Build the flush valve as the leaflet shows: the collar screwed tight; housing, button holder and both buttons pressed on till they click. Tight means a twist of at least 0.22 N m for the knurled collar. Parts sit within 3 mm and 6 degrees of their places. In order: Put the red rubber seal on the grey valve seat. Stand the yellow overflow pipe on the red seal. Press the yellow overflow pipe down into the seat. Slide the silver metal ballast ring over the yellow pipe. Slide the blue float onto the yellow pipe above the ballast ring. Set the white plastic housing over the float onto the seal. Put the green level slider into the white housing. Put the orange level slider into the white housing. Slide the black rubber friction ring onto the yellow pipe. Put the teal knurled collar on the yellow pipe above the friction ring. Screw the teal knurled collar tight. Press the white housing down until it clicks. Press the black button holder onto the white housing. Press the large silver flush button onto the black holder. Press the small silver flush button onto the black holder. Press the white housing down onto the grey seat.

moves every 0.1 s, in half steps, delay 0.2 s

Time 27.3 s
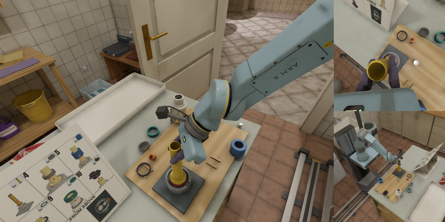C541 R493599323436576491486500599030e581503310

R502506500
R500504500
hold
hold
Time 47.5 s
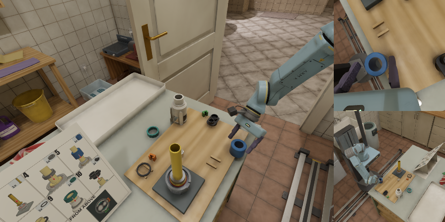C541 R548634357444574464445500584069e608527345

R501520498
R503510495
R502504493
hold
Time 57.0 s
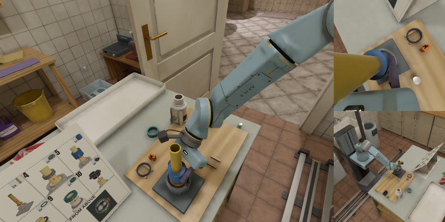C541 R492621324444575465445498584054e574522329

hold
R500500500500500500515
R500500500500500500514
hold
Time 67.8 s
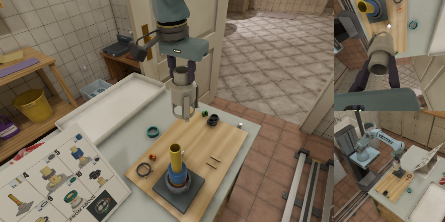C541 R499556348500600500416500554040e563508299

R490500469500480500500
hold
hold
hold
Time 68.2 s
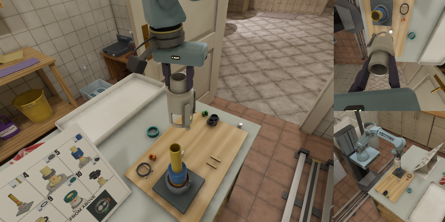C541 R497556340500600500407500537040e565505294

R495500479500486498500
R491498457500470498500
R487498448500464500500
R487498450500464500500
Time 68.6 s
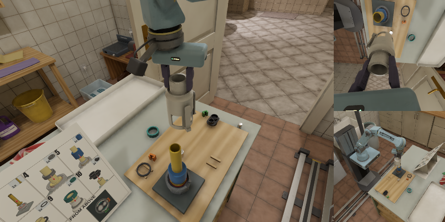C541 R496556337501600500404501530040e565505294

R486498452498466500500
R488496453498470500500
R492496459500474498500
R495496464500478498500
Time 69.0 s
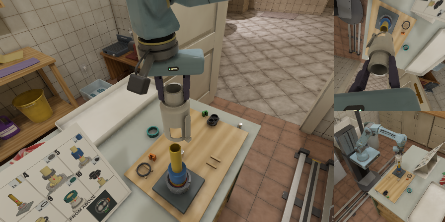C541 R493556326500600499400500503040e566502290

R495498472500482500500
R498500482500488500500
R498506492500494500500
R500514498
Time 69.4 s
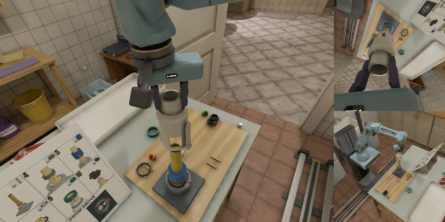C541 R492555318501600499401501488040e567501287

R500522502
R500530502
R502538500
R502542500
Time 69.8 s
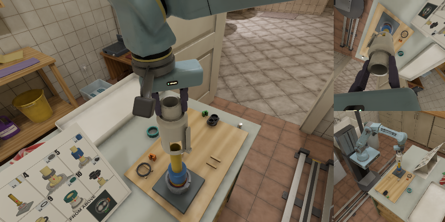C541 R492558318501600499401501486040e567501287

R502542500
R502542501
R502542500
R500542498
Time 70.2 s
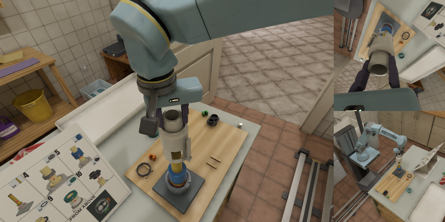C541 R492568318501600499401501486040e566502287

R500542498
R502540500
R502536501
R499528502
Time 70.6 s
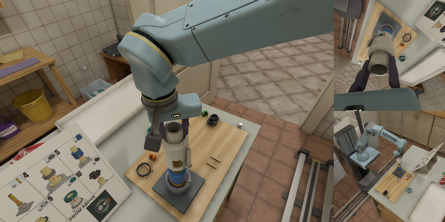C541 R492576318501600499401501486040e564503288

R498522500
R500514500
R500506500
hold
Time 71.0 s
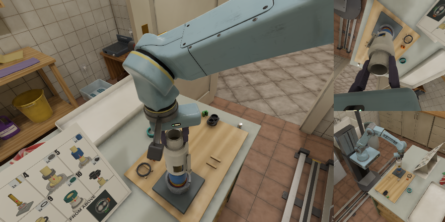C541 R492583318501600499401501486040e563504289

hold
R500500500
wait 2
R500502500500498500500
R498506499
R498510499500498500500
R498512499
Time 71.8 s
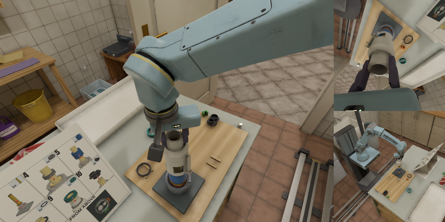C541 R492584318501600499401501486040e562505289

R500512500
R500512500
R500510500
R500510500
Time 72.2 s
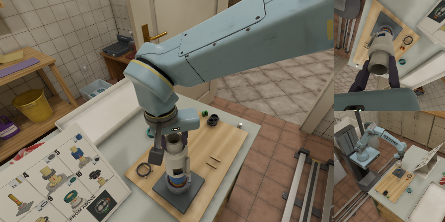C541 R492587318501600499401501485040e561505289

R500510498
R500510498
R500510500
R500510502
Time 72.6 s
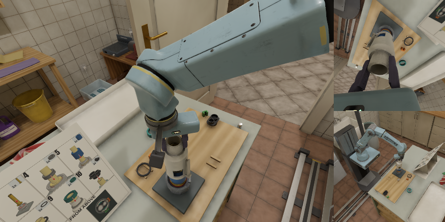C541 R492589318501600499401501485040e561506290

R500510500
R502510500
R501510498
R500512498
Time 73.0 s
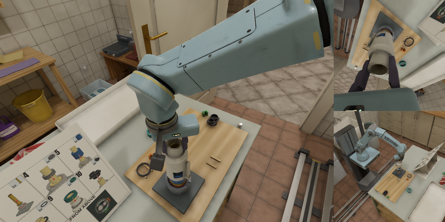C541 R492592318501600499401501485040e560506290

R500512498
R500510500
R498510500
R498510500e499504511
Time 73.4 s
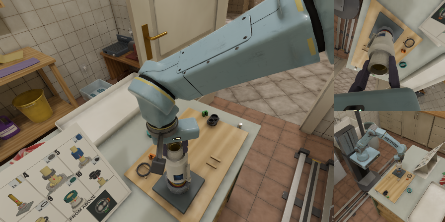C541 R492594317501600499401501485040e559507290

R498510500e501504510
R500510502e499504504
R500512500
R500512500
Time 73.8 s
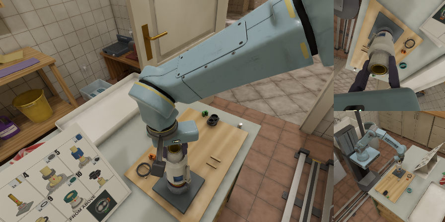C541 R491596318501600500401501485040e559508292

R500512500
R501512498
R501510498
R500510500
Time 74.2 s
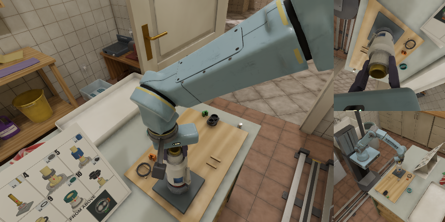C541 R491599318501600499401501485040e558509292

R500510502
R500510502
R500508502
R498508500
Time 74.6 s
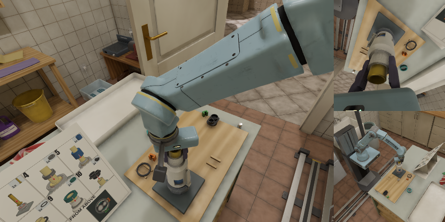C541 R492602318501600499401501485040e557510292

R500510500
R500512500
R500510502
hold
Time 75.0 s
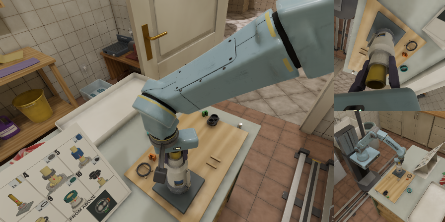C541 R492604318501600500401501485040e556510293

R500500500
hold
hold
hold
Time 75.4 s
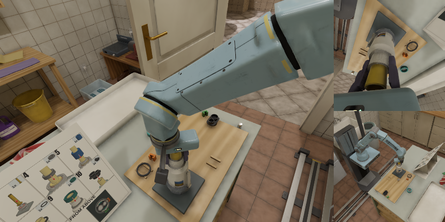C541 R492605318501600500401500485040e556511293

hold
hold
hold
R498498499
hold
R498496499
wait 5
R498498499500500500514
R498498499500500500513
hold
hold
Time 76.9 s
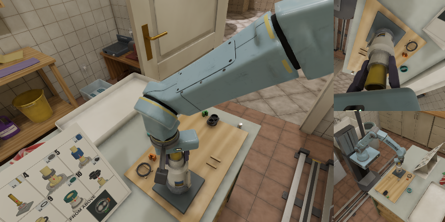C541 R492604318500600500401500485048e556510293

R498498500
R496492499
R496482499
R498468500
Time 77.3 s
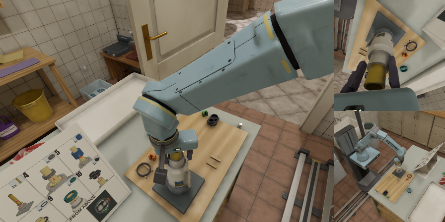C541 R491604318500600500401500485053e556511293

R500448502
R502434501
R503426503
R504428507
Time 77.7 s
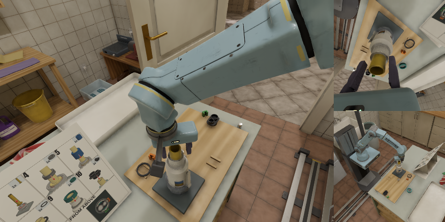C541 R491595318501600500401500485053e558508291

R502454508
R500486502
R498500500
hold
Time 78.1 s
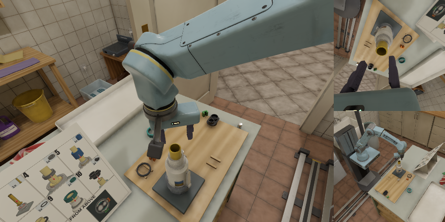C541 R492583319500600500401500485053e563505290

R501500504500500500485
R510496524500498500500
R521494550500496500500
R530500569500496500500
R533510574500496500500
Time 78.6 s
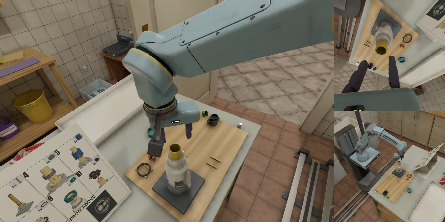C541 R492582321501600500401501484046e563505291

R536516577500494500500
R536516577500494500500
R538516577500494500500
R538518575
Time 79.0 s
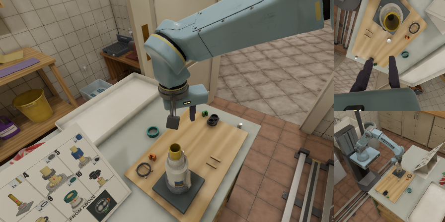C541 R500584337501600499402501481038e565506298

R534528576500496502500
R530536577500494502500
R531542573502494500500
R534544570502494500500
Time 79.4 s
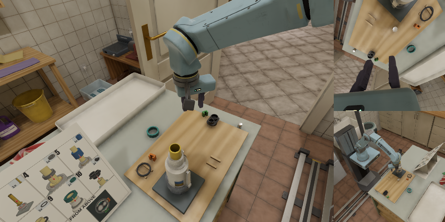C541 R506587352500600499403500477038e567509307

R532544568500494500500
R530546569500496500500
R530544569500496500500
R532542570500494500500
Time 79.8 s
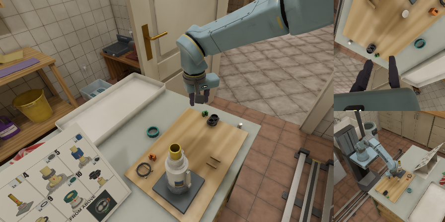C541 R514598370500600500404500472038e568516317

R528542571502494500500
R524544568502494500500
R522546569500496500500
R524548568500496500500
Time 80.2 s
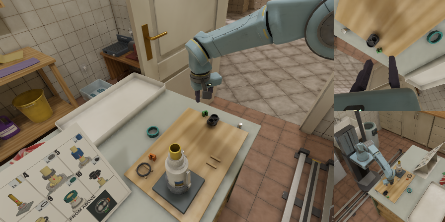C541 R521608385501600500405500468038e569525328

R519556551
R517564533500498502500e509544535
R508562515e506534525
R501556504
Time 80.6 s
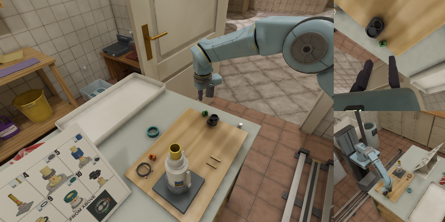C541 R526619399501600499406501465038e569537338

R496544499
R498532499
R500516500
hold
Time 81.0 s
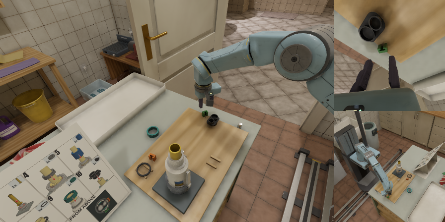C541 R526631401500600499406500465038e569544342

hold
hold
hold
R500504498
R500510498
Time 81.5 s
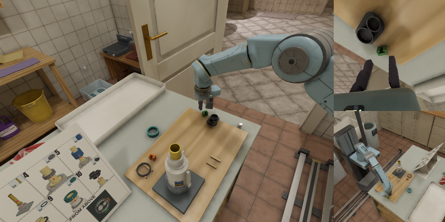C541 R526633401500600500406500465038e569545342

R500516498
R501520498
R502524500
R502528500
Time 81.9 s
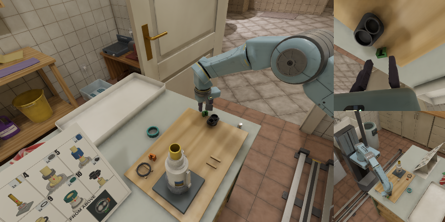C541 R526635401500600500406500465038e568546342

R502526500
R502520500
R504512501502498500500
R504508501
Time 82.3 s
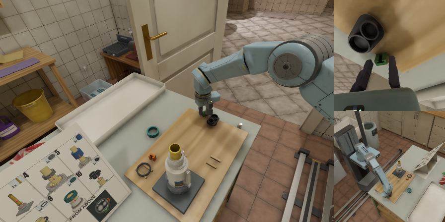C541 R526641400500600500406500465038e568548343

R504504499
hold
hold
hold
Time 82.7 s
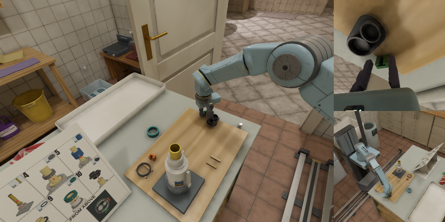C541 R527643400500600500407500464038e568549344

R500500500500500500462
hold
hold
hold
hold
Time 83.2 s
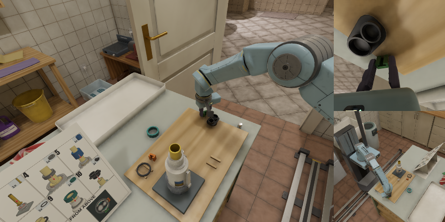C541 R527643400500600500407500464025e568549344

hold
R500500502
R503500503
hold
R502498500
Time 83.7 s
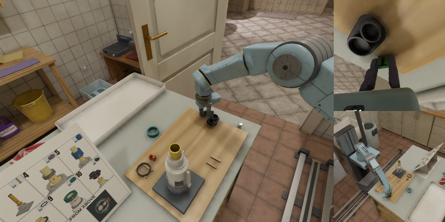C541 R527643400500600500407500464024e568549344

hold
hold
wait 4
R500484500
R502466500
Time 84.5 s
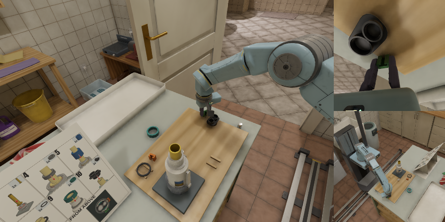C541 R528643400500600500407500464024e568549344

R502448500
R500440500500502498500
R500440492500510498500
R501446479498520500500
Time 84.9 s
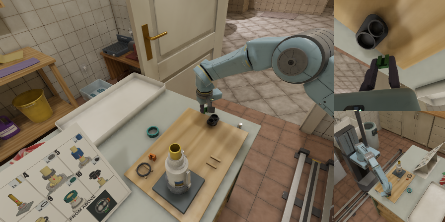C541 R528636400500600500407500464024e569545342

R497458466498528500500
R496468460500534500500
R495472456500536500500
R497472455500536500500
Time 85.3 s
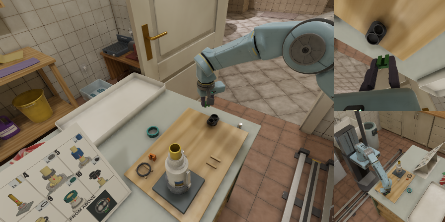C541 R528624396500600500403500477024e570536337

R497472455500534500500
R497474455500534500500
R501474456500536498500
R500476459498536499500
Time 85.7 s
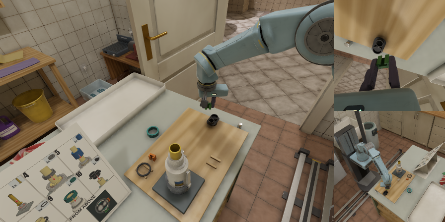C541 R527619388500600500400500501024e568526329

R495474458498534500500
R495472456500534500500
R497472455500536500500
R499472457500536500500
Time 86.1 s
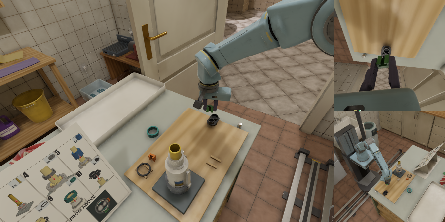C541 R527612377500600500405500531024e567519321

R499472457500536500500e505470464
R499474455500536498500
R496474453500536498500
R496472453500534500500
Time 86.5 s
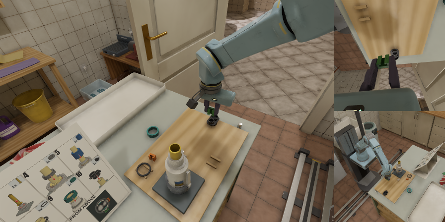C541 R527607369500600500415500553024e568512312

R497470455500534500500
R497472455500536500500
R495476458498536500500
R495476458498536500500
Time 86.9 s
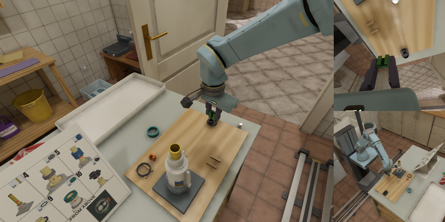C541 R526601359500600500432500574024e568506302

R496480462500534500500
R494482460500536500500
R492488459500536500500
R488492462500536500500
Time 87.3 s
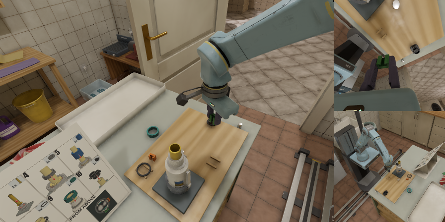C541 R525595348500600499458501591024e569502294

R488500462500534498500
R488502462500534498500
R486502460500536500500
R484502461500536500500
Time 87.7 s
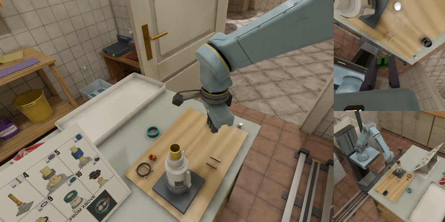C541 R523593340500600499484501599024e569500287

R484502463500536500500
R488502462500534500500
R490502461500534500500
R488502460500534500500
